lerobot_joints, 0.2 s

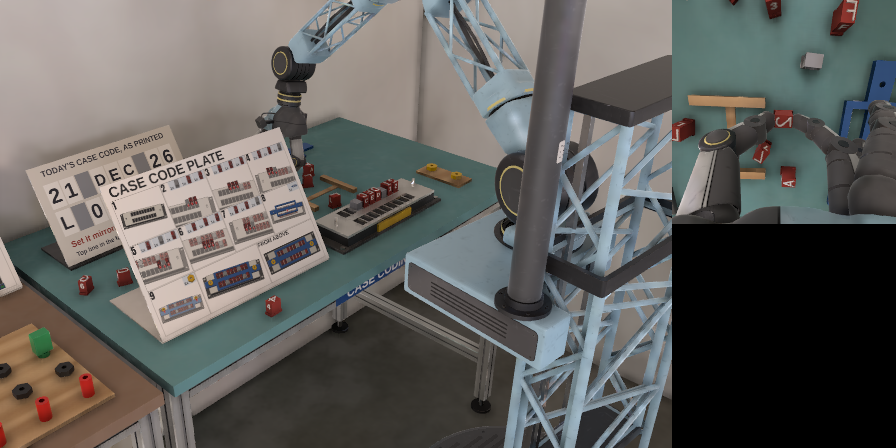R joints 12 44 18 90 -1 48 -5, 795 56 50, -2 21 -98, 99 11 0, 19, tips 0 -23 175, 30 113 166, 0 19 178, -30 112 168. Torso joints 447. Base. Camera -608 1047 830, 67 -56 -48, -64 -77 0
{"j1.pos": 12.2, "j2.pos": 44.4, "j3.pos": 17.9, "j4.pos": 89.6, "j5.pos": -0.5, "j6.pos": 48.4, "j7.pos": -5.1, "grip.pos": 12, "thumb_x.pos": 0.0, "thumb_y.pos": -22.8, "thumb_z.pos": 175.2, "index_x.pos": 30.3, "index_y.pos": 112.9, "index_z.pos": 166.2, "middle_x.pos": 0.0, "middle_y.pos": 19.0, "middle_z.pos": 177.5, "ring_x.pos": -30.3, "ring_y.pos": 111.6, "ring_z.pos": 167.8, "t1.pos": 447.1, "forward.pos": 0.0, "left.pos": 0.0, "turn_left.pos": 0.0}

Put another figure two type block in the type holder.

{"j1.pos": 15.0, "j2.pos": 42.8, "j3.pos": 21.6, "j4.pos": 90.4, "j5.pos": -3.9, "j6.pos": 53.1, "j7.pos": -17.6, "grip.pos": 3, "thumb_x.pos": 0.0, "thumb_y.pos": -11.8, "thumb_z.pos": 171.2, "index_x.pos": 30.3, "index_y.pos": 104.9, "index_z.pos": 171.2, "middle_x.pos": 0.0, "middle_y.pos": 2.0, "middle_z.pos": 171.5, "ring_x.pos": -30.3, "ring_y.pos": 109.5, "ring_z.pos": 169.4, "t1.pos": 447.1, "forward.pos": 0.1, "left.pos": 0.0, "turn_left.pos": 0.0}
